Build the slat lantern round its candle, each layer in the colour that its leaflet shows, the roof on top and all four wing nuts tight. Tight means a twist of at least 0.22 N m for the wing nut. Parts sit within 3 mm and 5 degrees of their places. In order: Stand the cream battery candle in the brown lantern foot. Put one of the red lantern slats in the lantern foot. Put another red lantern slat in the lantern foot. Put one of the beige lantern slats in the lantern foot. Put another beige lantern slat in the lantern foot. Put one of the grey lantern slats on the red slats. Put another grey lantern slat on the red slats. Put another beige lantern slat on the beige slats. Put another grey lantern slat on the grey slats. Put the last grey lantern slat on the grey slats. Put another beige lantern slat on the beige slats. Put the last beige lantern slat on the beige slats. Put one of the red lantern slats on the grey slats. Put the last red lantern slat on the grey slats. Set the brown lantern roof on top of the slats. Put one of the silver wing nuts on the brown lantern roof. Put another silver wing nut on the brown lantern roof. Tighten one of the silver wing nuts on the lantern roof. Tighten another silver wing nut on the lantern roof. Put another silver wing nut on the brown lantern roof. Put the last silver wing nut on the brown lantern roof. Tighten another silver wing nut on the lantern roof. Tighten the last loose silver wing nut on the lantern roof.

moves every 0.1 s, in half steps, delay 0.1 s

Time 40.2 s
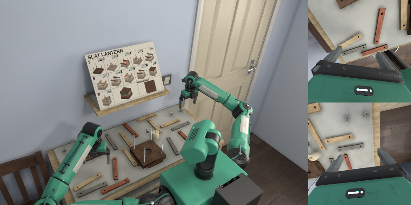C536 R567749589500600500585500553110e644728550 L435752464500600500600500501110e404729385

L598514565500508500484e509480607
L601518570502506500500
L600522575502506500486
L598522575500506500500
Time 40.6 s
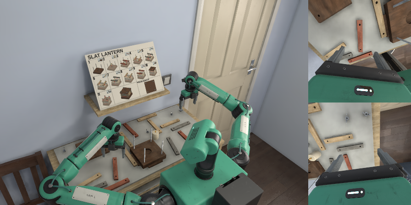C536 R567750590500600500585500553110e644729550 L458756481500600499600500495093e406724407

L598520573500504500491e541494622
L597518569502502500500e544494609
L596516568506502499500e551496603
L595520570508502500500e556498598
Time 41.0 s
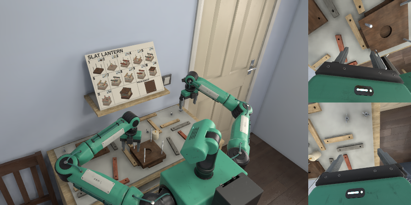C536 R567750590500600500585500553110e644728550 L479761497500600499600500492070e415722433

L590524577509504502500
L578530584506506501500
L562534588502510500500
L546536582500512498500
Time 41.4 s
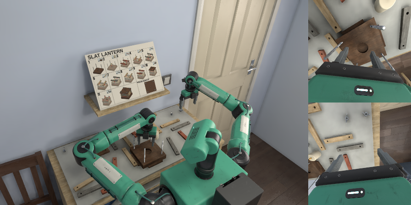C536 R567750590500600500585500553110e644728550 L499766515499600503599502489070e428723454

L537536576498512499500
L526532568498510499500
L519544561496508499500
L507556548492506500500
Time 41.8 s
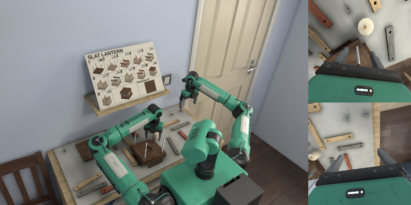C536 R567749589500600500585500553110e644728550 L509770531500600503598501481070e441726467

L498566527
L491564506e506530507
Le498524500
hold
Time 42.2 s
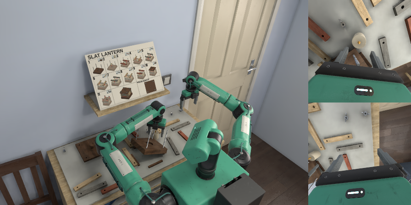C536 R568750590500600500585500553110e644728551 L512772540499600504597502477070e447726472

hold
L485560489489500496500
hold
hold
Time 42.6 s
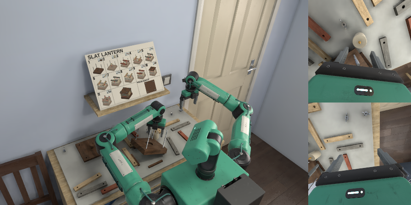C536 R567749589500600500585500553110e644729551 L512772539499600504597502477070e447725471

hold
L489554490491500498500
L490546492494500499500
L489544490491500498500
L489544488489498496500
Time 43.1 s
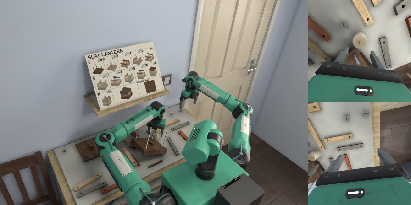C536 R567750589500600500585500553110e643729551 L512772539498600505597503477070e447725471

L489550488489498496500
L489558490489498496500
L488560493
hold
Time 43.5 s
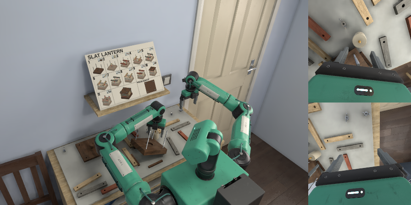C536 R567749589500600500585500553110e644729551 L512771539499600504597502477070e447725471

hold
hold
hold
L491546490
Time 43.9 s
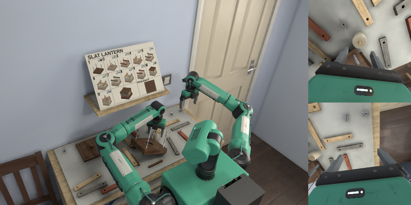C536 R567749589500600500585500553110e643729551 L512772539499600504597502477070e447726472

L495534489
L497524488
L497516486
L494512483
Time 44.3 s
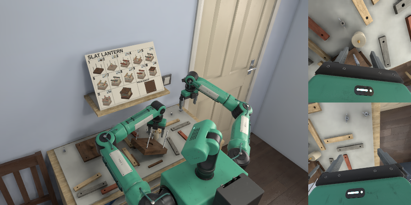C536 R567750590500600500585500553110e643729551 L513771539499600502597501477070e447725472

L490508482
L487508480
L485508479
L482510477
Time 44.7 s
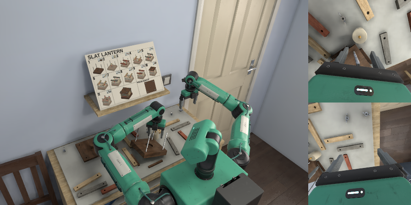C536 R567749590500600500585500553110e644729551 L512771535500600501597501477070e446725470

L484510475
L484510475
L482512477
L483512479
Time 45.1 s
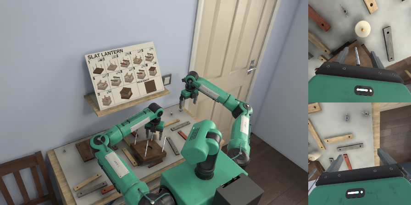C536 R567749589500600500585500553110e644729550 L509770531500600502597500478070e442726467

L485514479
L487514480
L488514484
L489512488
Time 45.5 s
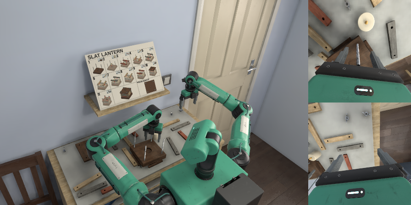C536 R567749589500600500585500553110e644729550 L507771527500600502597500478070e438726465

L491510490
L491508490
L491504488
L491498490
